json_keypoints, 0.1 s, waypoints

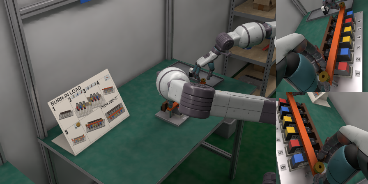R 596 -355 118, 0 -2 -100, 89 45 -1, 38, tips 22 28 153, 33 87 154, 9 87 154. L 708 -33 121, 0 1 -100, -26 97 1, 38, tips 21 -29 153, 33 -87 154, 9 -87 155. Base. Camera 289 1453 1176, 32 -78 -54, -93 -36 -3
{"right": {"points": [595.3, -352.7, 237.5, 569.5, -367.7, 117.7, 621.6, -341.4, 117.4], "thumb": [21.8, 28.4, 153.0], "index": [33.5, 86.9, 154.5], "middle": [8.9, 87.4, 154.1]}, "left": {"points": [708.5, -33.8, 241.2, 700.6, -5.3, 121.4, 715.7, -61.1, 121.1], "thumb": [21.3, -29.0, 152.9], "index": [33.3, -86.8, 154.3], "middle": [9.1, -87.3, 154.5]}, "base": [0.0, 0.0, 0.000]}

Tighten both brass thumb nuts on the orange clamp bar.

{"right": {"points": [595.3, -354.8, 236.9, 572.8, -374.4, 117.0, 618.1, -336.8, 116.8], "thumb": [21.8, 28.5, 153.0], "index": [34.5, 86.7, 154.6]}, "left": {"points": [708.5, -33.7, 240.6, 695.5, -7.1, 120.8, 722.4, -58.3, 120.5], "thumb": [21.3, -29.1, 152.9], "middle": [9.1, -87.6, 154.5]}}
